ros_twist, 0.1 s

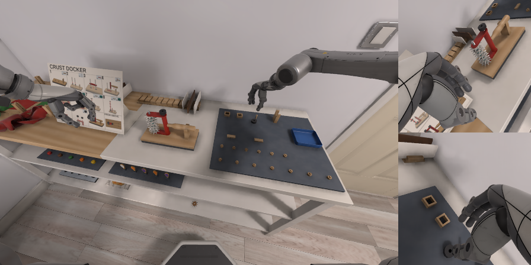R 710 -268 131, -1 -1 -100, 97 23 -1, 40, tips 14 22 134, 26 79 135, 7 79 136, -11 43 71. L 511 406 204, 0 0 -100, -78 62 0, 30, tips 15 -28 135, 26 -74 136, 7 -74 135, -11 -44 71. Base. Head 0 46. Camera 135 1 530, 70 0 -72, 0 -100 0

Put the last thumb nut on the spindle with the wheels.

right_twist: {linear: {x: 0.012, y: -0.050, z: -0.151}, angular: {x: 0.00, y: 0.00, z: 0.00}}
right_gripper: {position: 0.041}
right_thumb: {thumb_x: 0.000, thumb_y: 0.000, thumb_z: 0.000}
right_index: {index_x: 0.000, index_y: 0.000, index_z: 0.000}
right_middle: {middle_x: 0.000, middle_y: 0.000, middle_z: 0.000}
right_ring: {ring_x: 0.000, ring_y: 0.000, ring_z: 0.000}
left_twist: {linear: {x: 0.000, y: 0.000, z: 0.000}, angular: {x: 0.00, y: 0.00, z: 0.00}}
left_gripper: {position: 0.030}
left_thumb: {thumb_x: 0.000, thumb_y: 0.000, thumb_z: 0.000}
left_index: {index_x: 0.000, index_y: 0.000, index_z: 0.000}
left_middle: {middle_x: 0.000, middle_y: 0.000, middle_z: 0.000}
left_ring: {ring_x: 0.000, ring_y: 0.000, ring_z: 0.000}
cmd_vel: {linear: {x: 0.000, y: 0.000}, angular: {z: 0.00}}
head: {pan: 0.00, tilt: 0.00}
